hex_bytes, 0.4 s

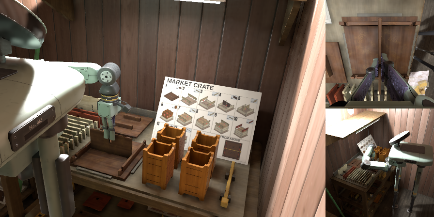R -172 550 951, 0 100 0, -35 0 -94, 5. Base. Camera 663, 2 41 91, 100 -6 0

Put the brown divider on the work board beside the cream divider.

807806709800800800FF8800800800
